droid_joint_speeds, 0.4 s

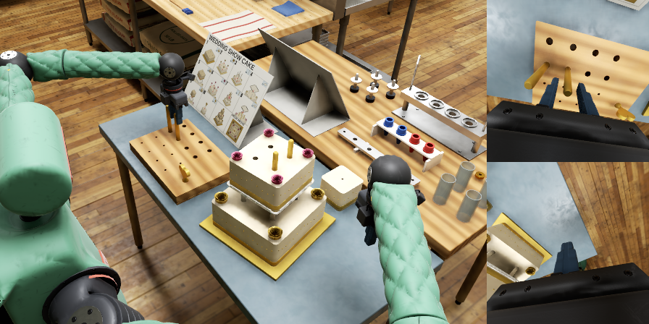R joints 115 61 -103 112 -76 93 -115, 697 -342 266, 0 0 -100, -26 -97 0, 0. L joints 106 79 -105 115 93 -89 36, 643 504 140, 0 0 -100, 0 -100 0, 36. Torso joints 535. Base. Camera 16 -749 1151, 45 60 -66, 81 -59 1

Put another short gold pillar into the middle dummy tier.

[0.00, 0.00, 0.00, 0.00, 0.00, 0.00, 0.00, 1.00, -0.03, 0.00, -0.01, 0.00, -0.02, 0.03, 0.00, 0.67, 0.000, 0.000, 0.000, 0.000]
